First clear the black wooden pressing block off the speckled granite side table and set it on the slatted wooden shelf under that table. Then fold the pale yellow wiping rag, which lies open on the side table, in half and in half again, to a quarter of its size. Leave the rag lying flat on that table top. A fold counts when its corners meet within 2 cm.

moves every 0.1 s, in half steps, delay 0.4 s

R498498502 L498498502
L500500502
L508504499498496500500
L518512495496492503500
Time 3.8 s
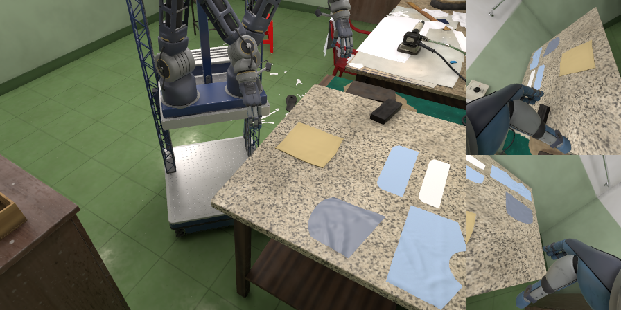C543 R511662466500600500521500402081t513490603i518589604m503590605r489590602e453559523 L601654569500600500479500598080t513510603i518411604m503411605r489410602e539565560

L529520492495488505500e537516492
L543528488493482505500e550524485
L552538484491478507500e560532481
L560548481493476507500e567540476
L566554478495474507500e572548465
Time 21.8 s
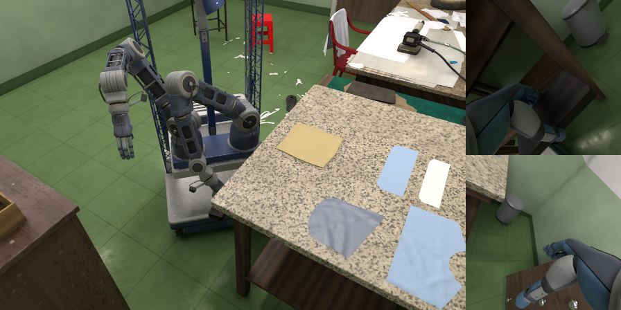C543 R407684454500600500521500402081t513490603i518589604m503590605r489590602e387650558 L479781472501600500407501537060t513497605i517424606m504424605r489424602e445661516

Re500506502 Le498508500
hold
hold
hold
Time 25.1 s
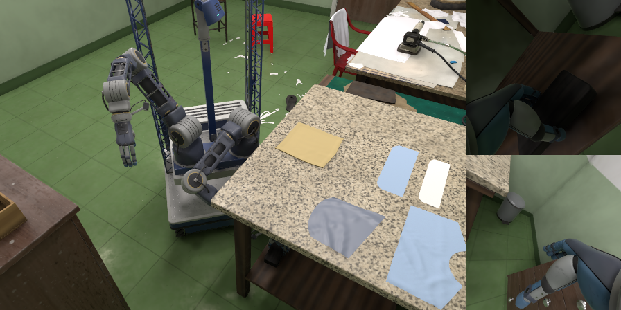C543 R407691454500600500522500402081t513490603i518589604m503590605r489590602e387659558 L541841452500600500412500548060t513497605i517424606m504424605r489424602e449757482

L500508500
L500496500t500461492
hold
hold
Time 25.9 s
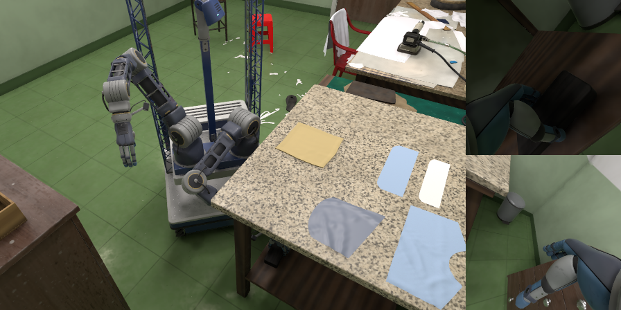C543 R407691454500600500521500402081t513490603i518589604m503590605r489590602e387659558 L541842452500600500412500548060t512497605i517425606m504424605r489424602e449759482

Lt500498500i500501500m500501500r500501500
Lt500502500i500498500m500498500r500498500
Lt500503500i500496500m500496500r500496500
Lt500508500i500492500m500491500r500491500
Lt500509499m500491500r500492500
Lt500506499i500495499r500494500
Lt500502500
hold
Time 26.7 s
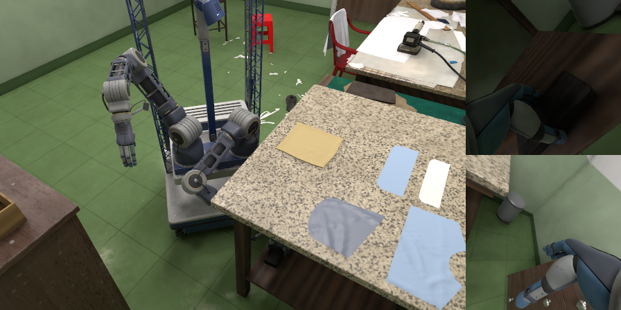C543 R407691454500600500521500402081t513490603i518589604m503590605r489590602e388659558 L541842452500600500412500548066t512500605i517422606m503422606r489422602e449758483

hold
L500492502
L500478502
L498464500
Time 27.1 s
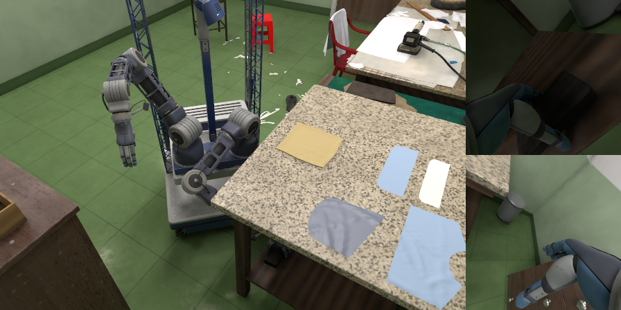C543 R407691454500600500521500402081t513490603i518589604m503590605r489590602e388659558 L541842452500600500412500548080t512508604i517415605m503413606r489413602e449758483

L496450503
L483442507500498500500
L456446515500496500500
L432450522500494500500
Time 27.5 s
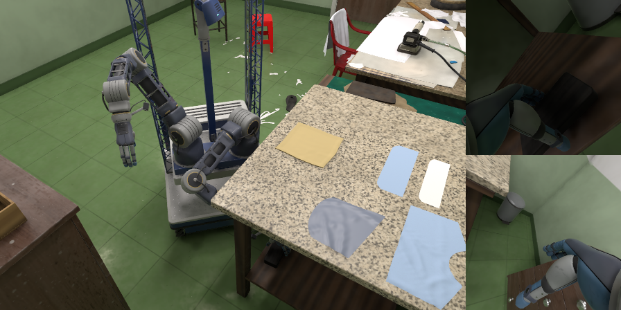C543 R407691454500600500521500402081t513490603i518589604m503590605r489590602e388659558 L540839452500600500412500548080t512508604i517414605m503413606r489413602e449757482

L419454528500492500500
L414454531500490500500e457388541
L413452529500490500500e471372539
L413448529502490500500
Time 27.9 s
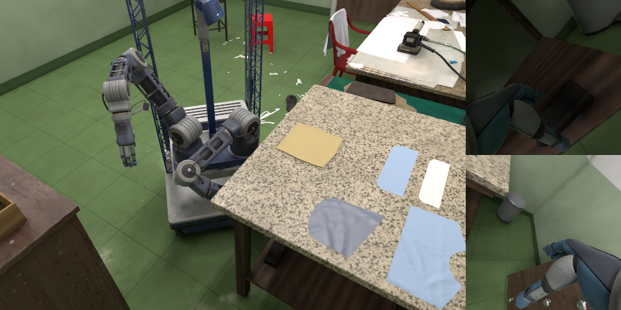C543 R407691454500600500521500402081t513490603i518589604m503590605r489590602e388659558 L534828454500600500411500546080t512508604i517414605m503413606r489413602e443746484

L417444528502490500500
L423436526500494500500
L427430523500496500500
L432426520
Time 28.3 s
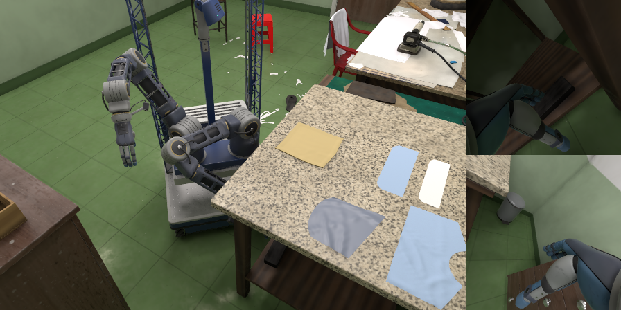C543 R407691454500600500522500402081t513490603i518589604m503590605r489590602e388659558 L514817461500600499408500540080t512508604i517414605m503413606r489413602e433723493

L438420517
L444414516e570382546
L452410515e574396552
L460408518e577408553
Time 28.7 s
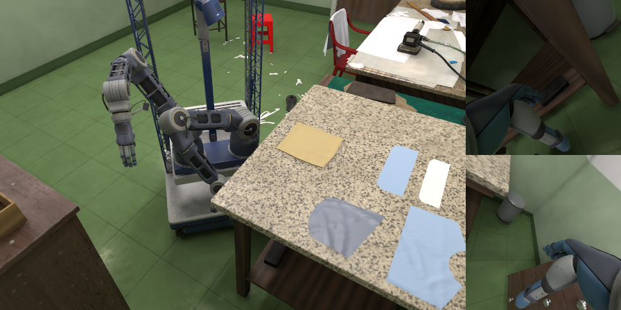C543 R407691454500600500521500402081t513490603i518589604m503590605r489590602e388659558 L497803466500600500407500536080t512508604i517414605m503413606r489413602e435693504

L468404519e581416557
L479400521e586426560
L487400524500502500500e592434563
L498400525e600444562
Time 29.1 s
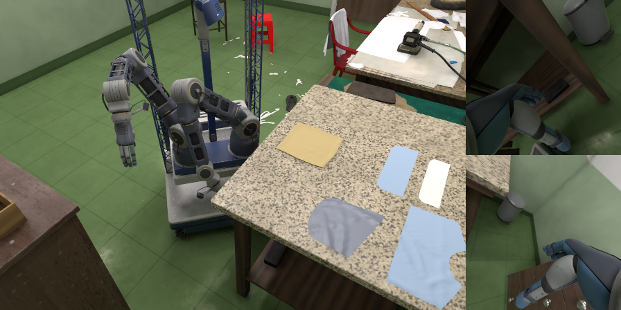C543 R407691454500600500521500402081t513490603i518589604m503590605r489590602e387659558 L485784469500600500407500536080t512508604i517414605m503413606r489413602e450667515

L508400525500504500500
L514402526
L516402528502504500500
L516402528502504500500
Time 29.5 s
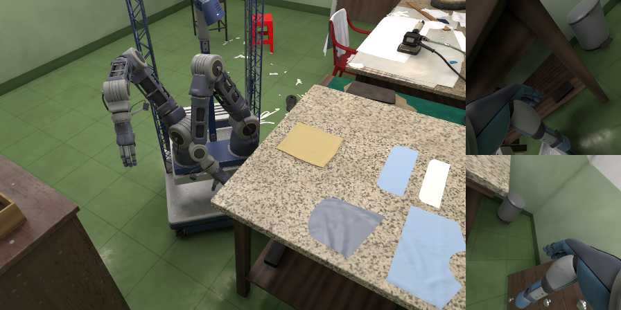C543 R407691454500600500522500402081t513490603i518589604m503590605r489590602e387659558 L481761474500600499407500536080t512508604i517414605m503413606r489413602e469650528

L518402528500504500500
L518400526500504500500
L518400526500504498500
L518402528500504498500e582514524
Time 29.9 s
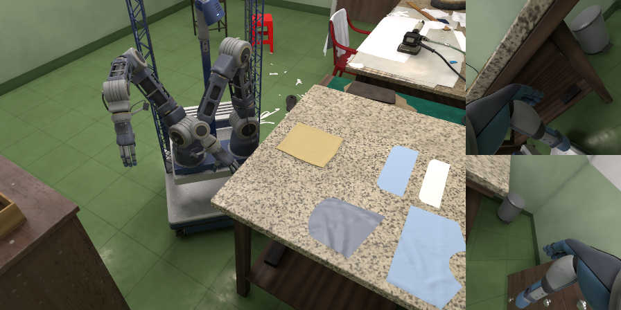C543 R407691454500600500522500402081t513490603i518589604m503590605r489590602e387659558 L484739480499600500408499539080t512508604i517414605m503413606r489413602e495641541

L518402528500504500500
L518406526500504500500
L520414523
L526432514500502500500
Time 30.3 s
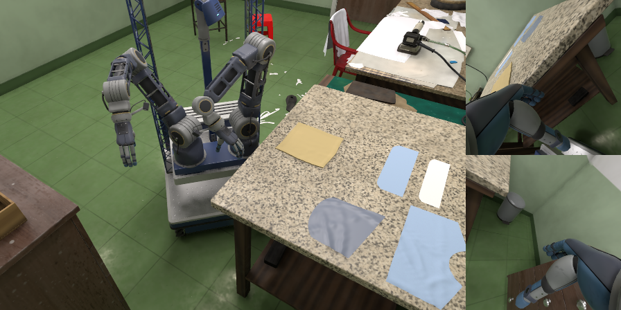C543 R407691454500600500522500402081t513490603i518589604m503590605r489590602e387659558 L488717486500600500409500542080t512508604i517414605m503413606r489413602e519642551

L539458502
L536478497e527512506
L518492499
L504498501
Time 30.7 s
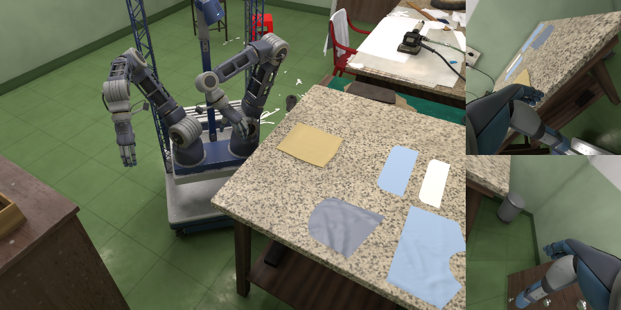C543 R407691454500600500522500402081t513490603i518589604m503590605r489590602e387659558 L493698491499600500410500544080t512508604i517414605m503413606r489413602e533645556

L500498502500500498500
hold
R508498503500498500500t500510501i500490501m500489500r500489500 L503500493500498500500t500487501i500513501m500510500r500511500
R529500504500496500500t500512501i500488501m500488500r500488500 L511502478500496500500t500486501i500514501m500511500r500512500
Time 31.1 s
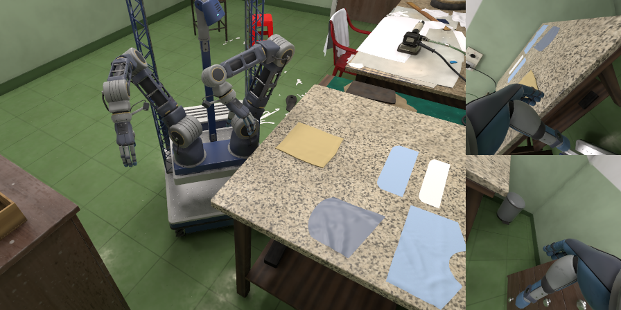C543 R407691454500600500521500402081t513490603i518589604m503590605r489590602e388659558 L499693491499600500411499545080t512508604i517414605m503413606r489413602e538648558

R549502503500492500500t500514500i500487500m500488500r500489500 L517502463500492500500t500488500i500512500m500511500r500511500
R563502503500490500500t500511500i500489500m500488500r500489500 L521502452500490500500t500491500i500509500m500512500r500512500
R578500505500488498500t500513500i500488500m500488500r500488500 L530502445500488500500t500489500i500510500m500512500r500512500
R590500507498486498500t500514500i500488500m500488500r500488500e508490485 L540504440500484500500t500489500i500511500m500512500r500512500
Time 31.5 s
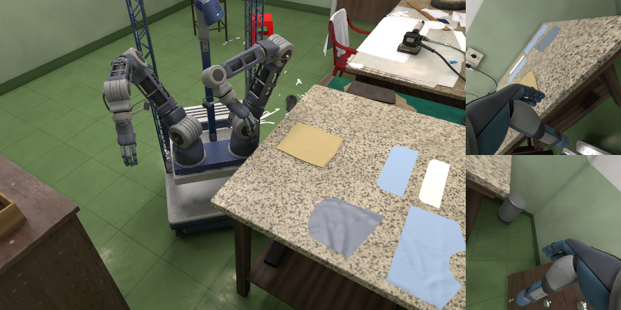C543 R408691455500600500523500403075t513495604i518582606m503583605r490583602e388659558 L499693490500600500410500544068t512501605i517422606m503419606r489419602e538648558

R598502508498484498500t500503500i500498500m500497500r500494500 L549504436498484500500t500491500i500506500m500506500r500505500
R600502507500482498500t501513498i500493499m500496499r500494500 L557504437498484500500t500497500i500504500m500505500r500504500e464490477
R600502505500484500500t500503500i500496500m500495500r500495500 L567506444498486500500t500498499i500503499m500502499e468492476
R600502505498484500500t500502500 L572506453498492498500i500501500m500502500e475494483
